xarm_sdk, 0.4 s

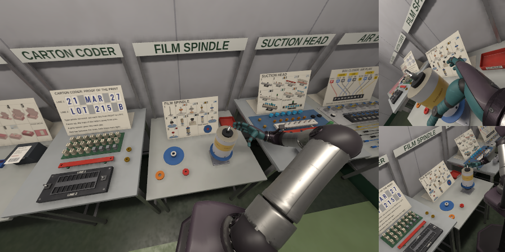R 531 -13 242, -46 86 -21, 88 47 0, 96, tips 15 -36 107, 21 129 107, 4 129 110, -13 123 109, -33 120 89. Base. Head 13 48. Camera 20 170 827, 65 15 -74, 22 -98 0
arm.set_servo_cartesian([530.9, -13.5, 241.7, 179.4, -77.9, 118.6])
arm.set_gripper_position(850)
arm.move_thumb(14.8, -36.1, 106.6)
arm.move_index(21.2, 129.3, 107.2)
arm.move_middle(4.0, 128.8, 109.6)
arm.move_ring(-12.5, 123.4, 108.8)
arm.move_little(-32.6, 120.3, 89.1)
base.move(0.0, 0.0, 0.0)
head.move(12.8, 48.0)

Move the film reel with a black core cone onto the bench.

arm.set_servo_cartesian([520.7, 6.8, 242.1, 179.5, -77.9, 118.5])
arm.move_thumb(15.3, -35.0, 106.9)
arm.move_index(21.2, 129.2, 108.3)
arm.move_middle(4.0, 129.5, 109.2)
arm.move_ring(-12.8, 130.2, 104.6)
arm.move_little(-30.1, 124.5, 84.0)
base.move(0.0, 0.1, 0.0)
head.move(12.7, 48.0)
